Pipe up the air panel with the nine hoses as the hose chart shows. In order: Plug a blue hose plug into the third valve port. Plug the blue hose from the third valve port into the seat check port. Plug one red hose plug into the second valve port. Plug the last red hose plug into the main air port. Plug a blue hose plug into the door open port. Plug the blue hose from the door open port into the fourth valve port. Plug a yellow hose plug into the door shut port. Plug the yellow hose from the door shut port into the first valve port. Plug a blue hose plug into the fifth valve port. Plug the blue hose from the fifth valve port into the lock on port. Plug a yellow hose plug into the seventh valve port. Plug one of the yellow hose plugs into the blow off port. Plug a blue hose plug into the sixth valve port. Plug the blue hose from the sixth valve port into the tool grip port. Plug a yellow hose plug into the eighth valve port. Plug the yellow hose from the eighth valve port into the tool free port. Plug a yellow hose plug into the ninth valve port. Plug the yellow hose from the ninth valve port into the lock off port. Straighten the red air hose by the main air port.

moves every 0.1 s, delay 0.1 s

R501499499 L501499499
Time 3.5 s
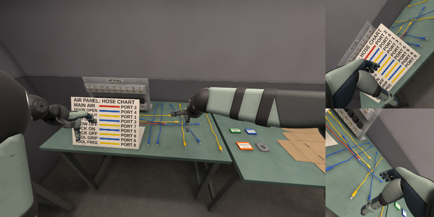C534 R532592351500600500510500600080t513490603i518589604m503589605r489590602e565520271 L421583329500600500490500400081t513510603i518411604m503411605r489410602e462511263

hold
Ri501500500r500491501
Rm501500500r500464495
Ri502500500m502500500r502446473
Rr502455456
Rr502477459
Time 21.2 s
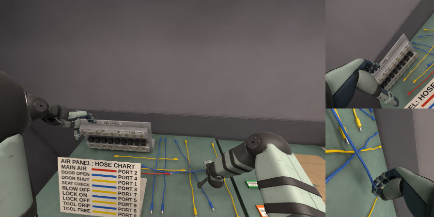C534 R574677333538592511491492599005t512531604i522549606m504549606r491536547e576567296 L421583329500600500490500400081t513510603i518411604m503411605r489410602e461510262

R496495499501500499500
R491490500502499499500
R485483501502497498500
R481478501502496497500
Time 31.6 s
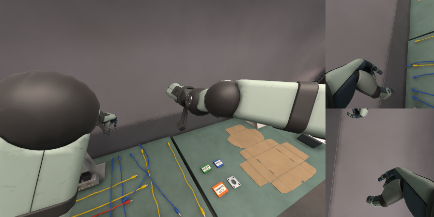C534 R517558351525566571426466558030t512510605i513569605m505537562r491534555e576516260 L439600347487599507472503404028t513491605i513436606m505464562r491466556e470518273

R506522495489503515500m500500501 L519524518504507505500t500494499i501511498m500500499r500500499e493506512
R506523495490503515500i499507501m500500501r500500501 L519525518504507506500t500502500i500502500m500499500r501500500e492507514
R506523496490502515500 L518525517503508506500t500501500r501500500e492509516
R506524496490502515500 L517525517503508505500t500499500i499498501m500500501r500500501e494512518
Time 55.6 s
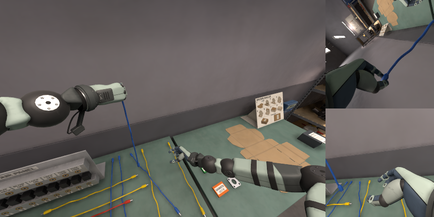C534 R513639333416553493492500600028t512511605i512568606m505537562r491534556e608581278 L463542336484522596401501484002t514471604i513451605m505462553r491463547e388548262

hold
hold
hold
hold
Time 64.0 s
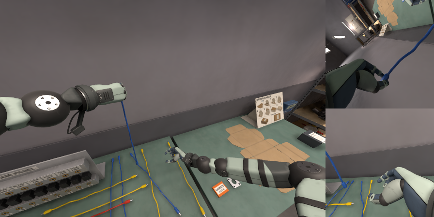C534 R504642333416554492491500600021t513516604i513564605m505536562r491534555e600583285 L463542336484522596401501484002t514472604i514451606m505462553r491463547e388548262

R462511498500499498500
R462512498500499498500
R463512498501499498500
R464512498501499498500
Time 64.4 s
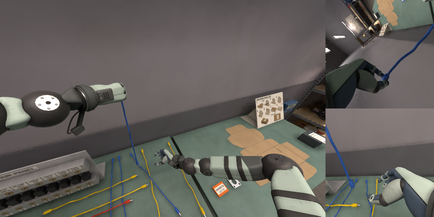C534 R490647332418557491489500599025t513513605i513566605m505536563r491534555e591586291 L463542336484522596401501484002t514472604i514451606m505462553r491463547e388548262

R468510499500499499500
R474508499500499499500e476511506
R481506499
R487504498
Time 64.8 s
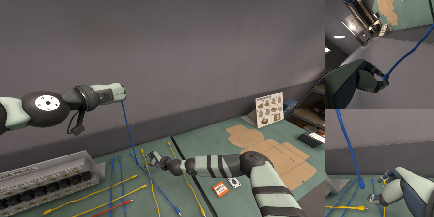C534 R476653332420558490487500599025t513513605i513565605m505536563r491534555e577592295 L463543336484522596401501484002t514472604i514451606m505462553r491463547e388548262

R493502498
hold
hold
hold
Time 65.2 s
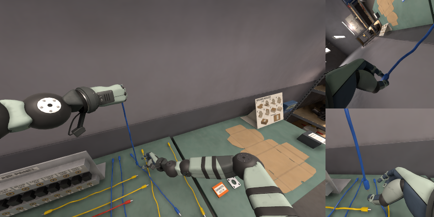C534 R473654332420559490487500599025t513513605i513566605m505536563r491534555e575593296 L463543336484522596401501484002t514472604i514451606m505462553r491463547e388549262

hold
hold
R502500499
hold
hold
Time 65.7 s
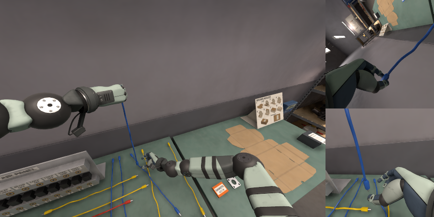C534 R473654332420559490487500599025t513513605i513566605m505536563r491534555e575593296 L463543336484522596401501484002t514472604i514451606m505462553r491463547e388549262

hold
hold
R498499499t500504500i500497500
R495498499500499499500t500505500i500495500
R492498498t500501500i500499500
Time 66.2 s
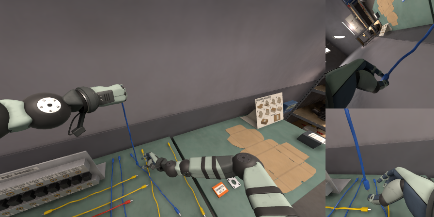C534 R472654332420559490487500599021t513516605i513563605m505536563r491534555e574593296 L463543336484522596401501484002t514472604i514451606m505462553r491463547e388549262

R489498498t501511498i501490499m500500498
R488499498t500501500i500499500m500500499
R488499498t500506499i500495499
R491499497t499497501i499503501m500500501
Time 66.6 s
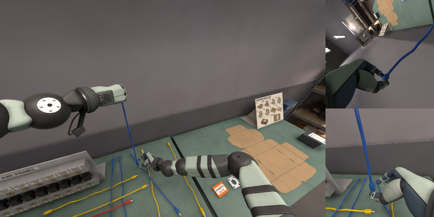C534 R467654332420559489487500599014t513521604i513558605m505536562r491534555e571593297 L463543336484522596401501484002t514472604i514451606m505462553r491463547e388549262

R494499498
hold
hold
Rt500499500
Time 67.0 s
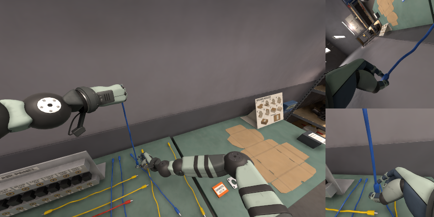C534 R465654331420559489487500599017t512519605i513561606m505536562r491534555e568594297 L463543336484522596401501484002t514472604i514451606m505462553r491463547e388549262

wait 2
Rt500503500i500496500
Rt500506500i500493500
hold
Rt500505500i500493500
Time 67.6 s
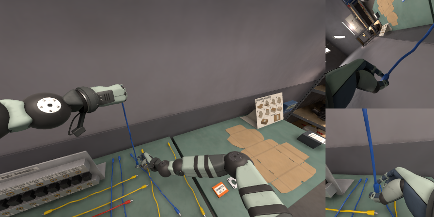C534 R465654331420559489487500599014t512520605i513558606m505536562r491534555e568594297 L463543336484522596401501484002t514472604i514451606m505462553r491463547e388549262

Rt500505500i500493500
Rt500505500i501493500
Rt500505500i501493500
Rt500505500i501492499
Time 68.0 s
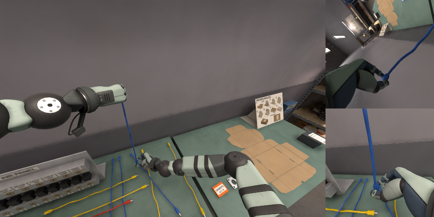C534 R465654331420559489487500599004t512527605i513550606m505536563r491534555e568594297 L463543336484522596401501484002t514472604i514451606m505462553r491463547e388549262

Rt500506498i501492497
Rt502517493i503482492m500500498r500500498
Rt504528486i506474485m500500497
Rt504530485i506472484r500500498
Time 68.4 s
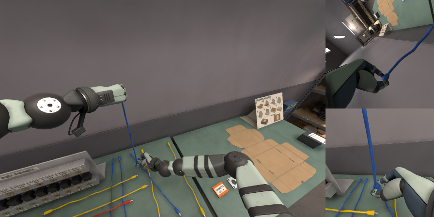C534 R465654331420559489487500599001t512528605i513547606m505536562r491534555e568594297 L463543336484522596401501484002t514472604i514451606m505462553r491463547e388549262

Rt504530485i506472483m500500497r500500498
Ri506471483m500500497r500500498
Ri505476485r500500498
Rt506518492i503484491m500500498r500500498
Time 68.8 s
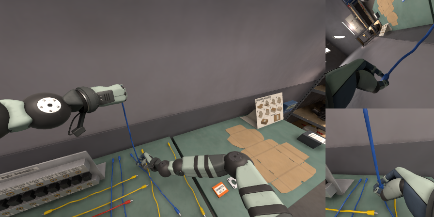C534 R465654331420559489487500599000t510536602i515540603m505537558r491534552e568594297 L463543336484522596401501484002t514472604i514451606m505462553r491463547e388549262

Rt508517493i503487493m500500498r500500498
Rm500500498r500501498
Rt509518492i503486493m500500498r500501498
Rt508519491i503484492m500500498r500501498
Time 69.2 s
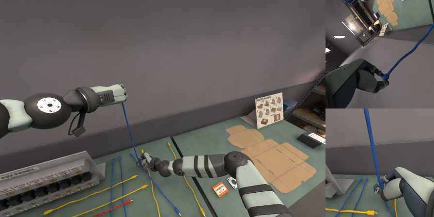C534 R465654331420559489487500599000t509535602i515540603m505537555r491534550e568594297 L463543336484522596401501484002t514472604i514451606m505462553r491463547e388549262

Rt509520490r500501498
Ri504481490m500501498
Rt509521490r500501499 Lt500485494i501514494
Ri504480489
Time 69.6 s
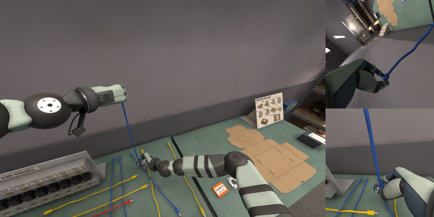C534 R465654331420559489487500599000t510536602i515540604m505537553r491536547e568594297 L463543336484522596401501484002t514472604i514451606m505462553r491463547e388549262

Rt509522489
Rt510523488i504479488
Rt510524487
Rt511524487
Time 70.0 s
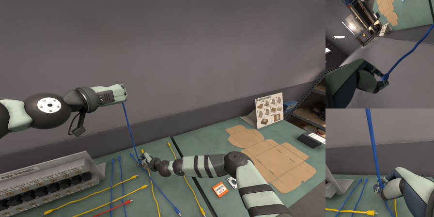C534 R465654331420559489487500599000t509536602i515540604m505538552r491536547e568594297 L463543336484522596401501484002t514471604i513451605m505462553r491463547e388549262

R500499499t511525486i505478487
R499499499i505477486
R498499498t511526485
R497499498
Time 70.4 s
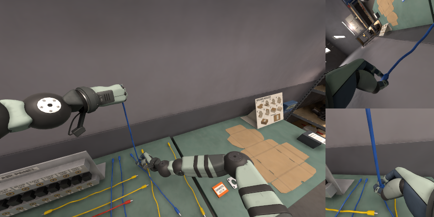C534 R464654331420559489487500599000t509537602i515540604m505538552r491536547e567594297 L463543336484522596401501484002t514471604i513451605m505462553r491463547e388549262

R496499498t512527484
R496499498i506476485
R495499498
R496499498t513527483
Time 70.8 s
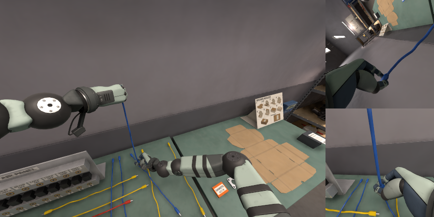C534 R463654331420559489487500599000t509537602i515540604m505538552r491536547e566594297 L463543336484522596401501484002t513471604i513451605m505462553r491463547e388549262

R498500499
R500500499i505477486
Rt514527483
hold
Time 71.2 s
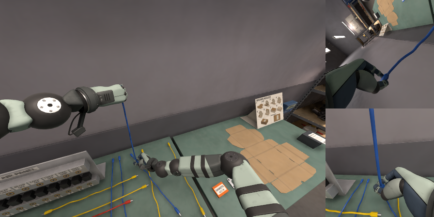C534 R461654331420559489487500599000t509537602i515540604m505538552r491536547e565594298 L463543336484522596401501484002t513471604i513451605m505462553r491463547e388549262

hold
Rt508514494i502487494
Rt499500500i500499500
Rt500499500i500500499
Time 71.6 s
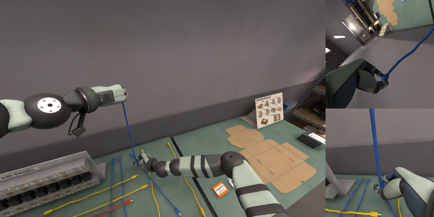C534 R461654331420559489487500599000t510537602i515541605m505538552r491536547e565594298 L463543336484522596401501484002t513471604i513451605m505462553r491463547e388549262

Ri500500499
Rt501500499i500500499
Ri500501500 Lt501486495i503515494
Rt502494501i499507501m500499502r500499502
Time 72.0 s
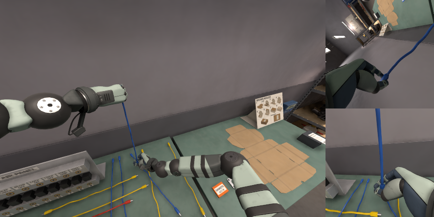C534 R461654331420559489487500599000t508535602i515543604m505538552r491536547e565594298 L463543336484522596401501484002t513471604i513451605m505462553r491463547e388549262

Rt503489502i499511501m500500504r500499504
Rt503485503i498515501m500499507r500499504
Rt502485502i498515501r500499505
Rm500501503r500499504
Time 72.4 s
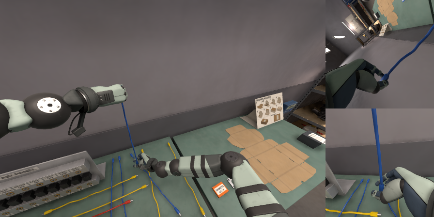C534 R461654331420559489487500599013t511521604i513557605m505537559r491535551e565594298 L463543336484522596401501484002t513471604i515451605m505462553r491463547e388549262

Rt501495500m500500502r500499504
Rm500500502
Rm500500502
hold
